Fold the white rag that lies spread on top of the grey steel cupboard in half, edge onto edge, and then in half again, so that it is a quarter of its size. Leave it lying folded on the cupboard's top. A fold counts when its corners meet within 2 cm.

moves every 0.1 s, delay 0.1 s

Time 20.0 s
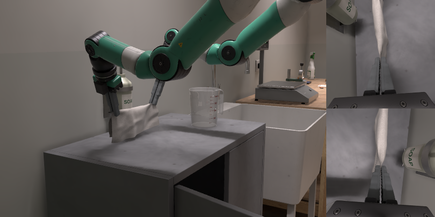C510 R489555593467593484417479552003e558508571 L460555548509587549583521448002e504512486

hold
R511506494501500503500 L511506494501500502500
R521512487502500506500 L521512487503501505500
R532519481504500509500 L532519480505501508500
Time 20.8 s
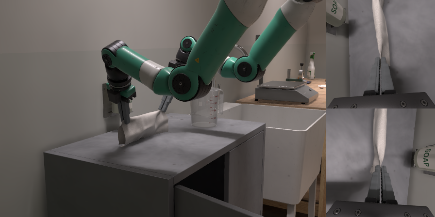C510 R500562586455589490421466550003e577526559 L471562542500583555580534450002e522527474

R534522478510500515500 L534521479510500516500
R532520479510500516500 L532520480511500516500
R530519481511500517500 L530519481511500517500
R527517483511500518500 L528517483511500517500
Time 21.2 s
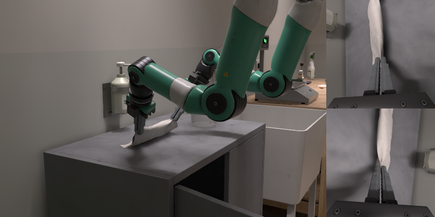C510 R510569580442581498427449546003e596534546 L481569535487576564573551454002e541534462

R525516484511500519500 L526516484512500518500
R522514486512500519500 L522513486512500519500
R520512488512500518517 L519511488512500518518
R518508489509501514500 L517507488509500514500
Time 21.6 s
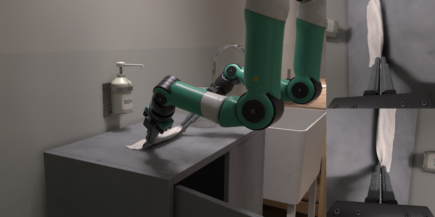C510 R517574575428569507438431539003e612535534 L489573531474564572562568461002e557535451

R518504490 L516504488
R519501489 L518501488
R520498488 L519499488
R519492488498500497500 L520493488498500497500
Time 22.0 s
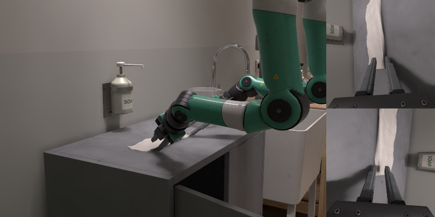C510 R523575572421561511446424535020e620533527 L494575527468557576555576465020e565533446

R517487489496500494500 L518488489496500494500
R512487493 L512487492496500494500
R507492496
R503497498499500498500
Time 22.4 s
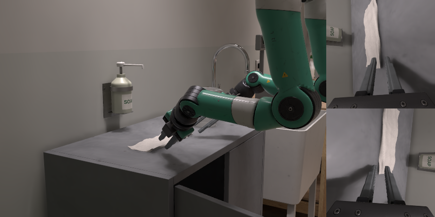C510 R528572569424565509442427537020e622532526 L499572524471561574558573463020e568532444

hold
hold
hold
R502497500501500500506 L499495497502494497506
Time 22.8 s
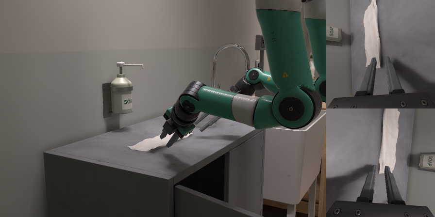C510 R528571568425566509442428537020e622532526 L500571524471562573559572463020e568532444

R504494501501500501540 L499491493504488495530
R506492501502500501540 L498488489505484493500
R506492501501500502540 L497489486505484493500
R505493501501500502538 L496490485504486494500
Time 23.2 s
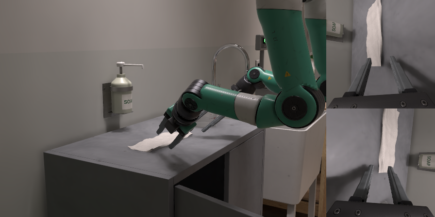C510 R529570569425565510442427536050e623532524 L499569522467561572566570472050e571531442

R504493502501500502500 L495491483504486494500
R504493501501500502500 L493491478504485494500
R505492502502500503500 L491490471505482492500
R506491502502500503500 L488490464506480491500
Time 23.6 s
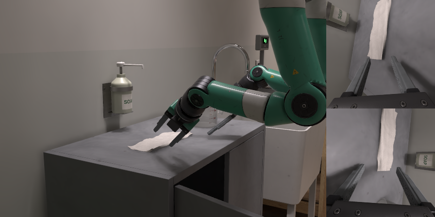C510 R531568569423563510444426536080e624532523 L498566516460560569573566485050e575529442

R506490502502500503500 L486490459506479491500
R506491502502500503500 L486491459505481492500
R505493501 L486493462505484493500
R505494501501500502500 L487494465504486494500
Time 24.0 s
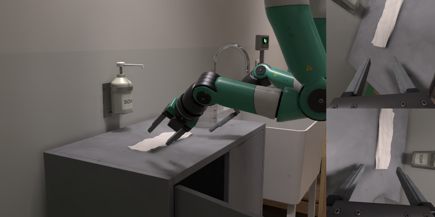C510 R533565570421561512446423534080e625531520 L494563504452560564580559505050e582528448

R504494501501500502500 L487495465504486494500
R505493502502500502500 L485495459504485494500
R505491502502500503500 L482495452505482492500
R506490502502500503500 L479495444506480492500
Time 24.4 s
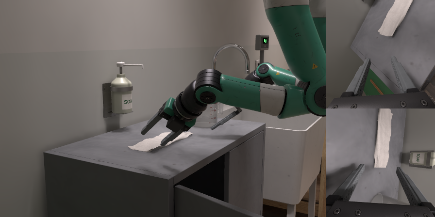C510 R534563570420559513447422533080e625530518 L490562493447560559582554519050e583528458

R506490502502500503500 L477495441506479491500
R506492501 L479496444505481492500
R505493501501500502500 L481497451504484492500
R504494501501500502500 L484498457504486493500
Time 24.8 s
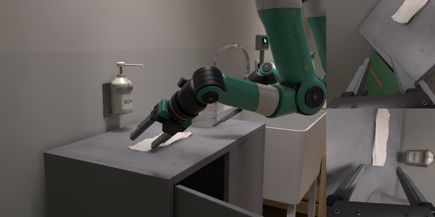C510 R536560571418556514450419531080e625529515 L483560476441562552580545539050e574530467

R504494501501500502500 L484499458503486493500
R504493501501500502500 L482499454504484493500
R506491502502500503500 L479499447504482492500
R506490502502500503500 L477500442505480491500
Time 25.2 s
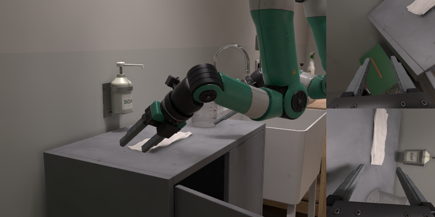C510 R537558571417555514451418531080e624529513 L479560463438564545577537552050e565533466

R507490502502500503500 L477500441505479491500
R506491502502500503500 L480501448505481492500
R505493502 L483501456504483493500
R504493502501500502500 L486502463504485494500
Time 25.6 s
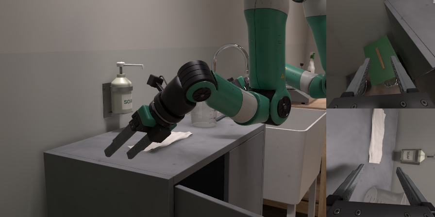C510 R539555571416552515454416529080e622528511 L472560446435567537567527569050e555535460

R504493502501500502500 L487502465504486494500
R505492502502500503500 L486502463504485493500
R506492501 L485503460505482492500
R506491502502500503500 L484504460505480491500
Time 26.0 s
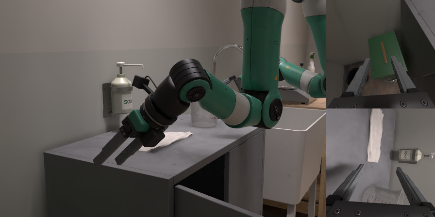C510 R540553572414549516456415528080e621528509 L468560436435570530558520579050e549535455

R506491502502500503500 L485504462505479491500
R506491502 L488505469505481491500
R505492501502500502500 L491505476504483492500
R505493501501500502500 L493505482504486493500
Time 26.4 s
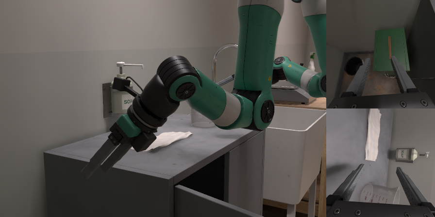C510 R542550572413547517458413526080e618527507 L464561425437574521542510590050e544535450

R504494501501500502500 L495505486503486494500
R505493502501500502500 L495505488504485494500
R505492502502500503500 L496506490504483493500
L497505493504486494500
